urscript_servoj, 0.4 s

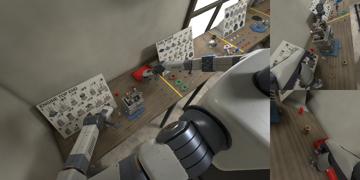R joints 40 22 -70 51 68 -25 -21, 599 -132 16, 0 0 -100, 77 64 0, 7, tips 15 31 124, 15 63 125, 6 43 74, -10 40 66, -21 39 60. L joints 19 72 -55 109 72 -29 -19, 417 297 169, 0 0 -100, -67 74 0, 81, tips 15 2 124, 24 -95 125, 6 -95 125, -10 -40 66, -22 -39 59. Torso joints 939. Base. Camera 88 344 950, 44 -31 -84, -58 -82 0
servoj([0.6985, 0.3804, -1.2180, 0.8825, 1.1786, -0.4352, -0.3599]) # right
rq_move(235) # right
set_thumb([0.015, 0.031, 0.124]) # right
set_index([0.015, 0.063, 0.125]) # right
set_middle([0.006, 0.043, 0.074]) # right
set_ring([-0.010, 0.040, 0.066]) # right
set_little([-0.021, 0.039, 0.060]) # right
servoj([0.3396, 1.2570, -0.9669, 1.9036, 1.2640, -0.5078, -0.3402]) # left
rq_move(39) # left
set_thumb([0.015, 0.002, 0.124]) # left
set_index([0.024, -0.095, 0.125]) # left
set_middle([0.006, -0.095, 0.125]) # left
set_ring([-0.010, -0.040, 0.066]) # left
set_little([-0.022, -0.039, 0.059]) # left
set_torso([0.939])
set_base([0.000, 0.000, 0.0000])

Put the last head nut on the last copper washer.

rq_move(253) # right
set_thumb([0.015, 0.035, 0.124]) # right
set_index([0.015, 0.058, 0.125]) # right
set_ring([-0.010, 0.041, 0.066]) # right
rq_move(38) # left
set_thumb([0.015, 0.002, 0.125]) # left
set_ring([-0.010, -0.040, 0.065]) # left
set_little([-0.021, -0.039, 0.060]) # left
set_base([0.000, 0.000, -0.0001])
